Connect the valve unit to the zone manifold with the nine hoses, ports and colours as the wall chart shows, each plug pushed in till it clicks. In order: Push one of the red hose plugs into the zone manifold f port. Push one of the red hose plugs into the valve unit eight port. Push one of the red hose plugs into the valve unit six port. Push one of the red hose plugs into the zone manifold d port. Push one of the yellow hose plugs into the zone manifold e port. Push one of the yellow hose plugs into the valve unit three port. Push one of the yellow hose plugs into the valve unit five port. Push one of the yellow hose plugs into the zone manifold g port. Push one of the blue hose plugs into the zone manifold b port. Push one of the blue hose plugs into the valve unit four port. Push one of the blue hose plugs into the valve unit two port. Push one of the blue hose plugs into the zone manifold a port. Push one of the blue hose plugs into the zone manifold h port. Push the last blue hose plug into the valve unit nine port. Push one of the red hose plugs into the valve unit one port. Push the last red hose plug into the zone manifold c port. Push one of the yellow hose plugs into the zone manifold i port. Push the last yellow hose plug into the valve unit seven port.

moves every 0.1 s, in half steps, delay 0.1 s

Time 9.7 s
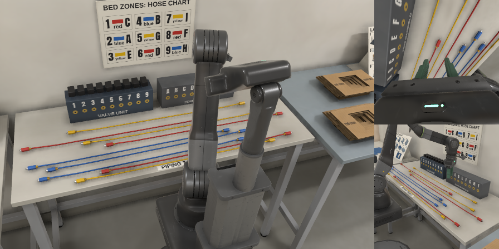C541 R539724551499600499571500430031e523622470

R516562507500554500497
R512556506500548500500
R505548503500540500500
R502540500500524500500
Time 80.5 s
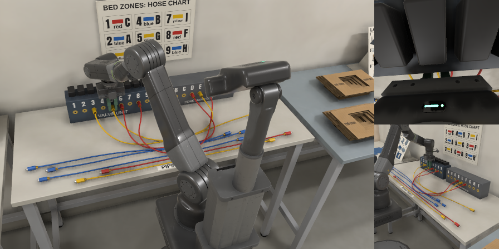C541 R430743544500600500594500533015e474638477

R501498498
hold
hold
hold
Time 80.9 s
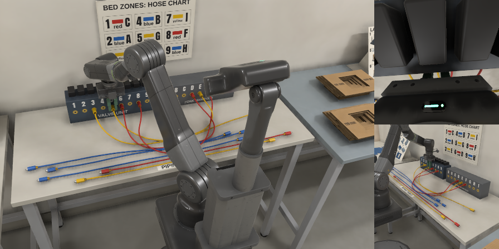C541 R430743544500600500594500533015e475638476

R502498500500500500500
hold
hold
hold
R501498498500500500515
R501498498500500500510
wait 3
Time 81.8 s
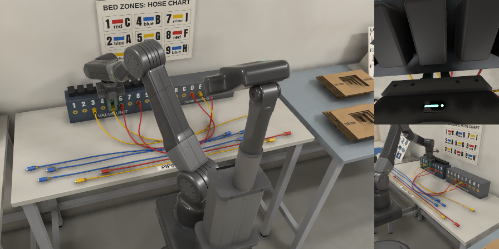C541 R430743544500600500595499533020e475638476

hold
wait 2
R506478490
R512458483
R528444477500506500500
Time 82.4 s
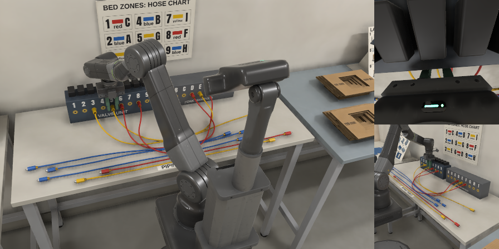C541 R430740542500600500594500533025e475637475

R546446479498512500500
R572460491498518500500
R594478505500522500500
R610492513500526500500
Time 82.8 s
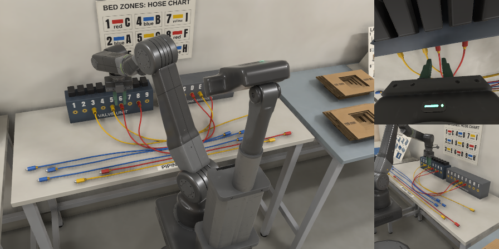C541 R442730540500600500597500523025e484630469

R619496517500528500500
R623496518500530500500
R624498520500530500500
R624498520500530498500
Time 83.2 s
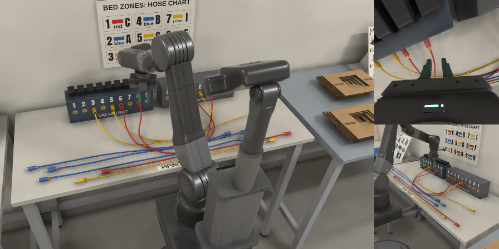C541 R468730544499600500600501501025e496625469

R624498520501530498500
R624498520501530498500
R626498520500530500500
R626498520500530500500
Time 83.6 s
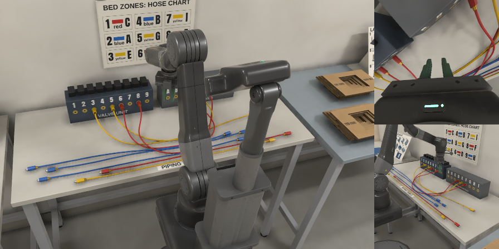C541 R495730549500600500598500478025e506624470

R623498518500528498500
R623496518500528498500
R623496518501530498500
R623498518501530498500
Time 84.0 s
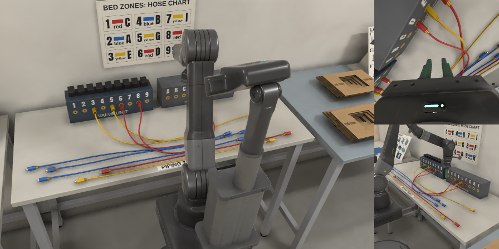C541 R522729553499600500590500457025e516624473

R623500518500530498500
R621500519500530500500
R621498519500528500500
R621498519501528498500
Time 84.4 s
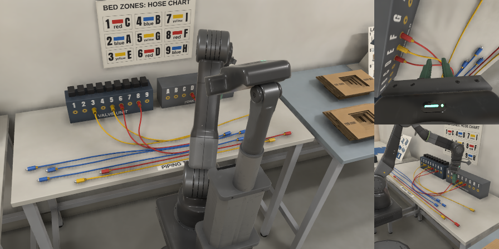C541 R549729558499600500578501438025e526626479

R621500519501530498500
R620500519500530498500
R621500519500530498500
R617506518501530498500
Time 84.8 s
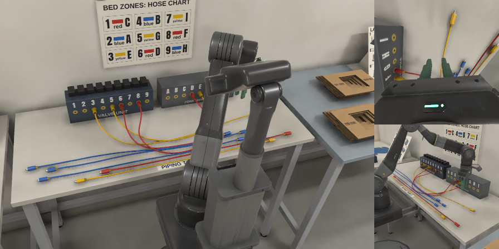C541 R576729563500600499563500422025e537632486

R608514516502528500500
R585532511500524500500
R559548507500520498500
R531552503501512498500
